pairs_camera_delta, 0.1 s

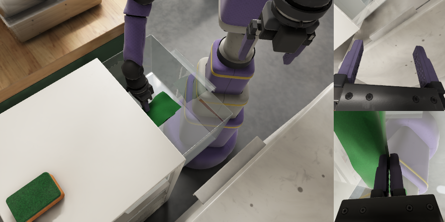R -74 -12 870, 16 63 76, -63 -53 57, 2. L 170 -97 422, -4 43 90, 100 9 0, 68. Camera 1464, 5 -44 -90

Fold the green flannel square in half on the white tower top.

R: position x=+2 y=-2 z=-7 rotation rx=+1.6 ry=-1.0 rz=+0.6 grip=-2 | L: position x=+0 y=+0 z=+0 rotation rx=-0.1 ry=-0.1 rz=+0.0
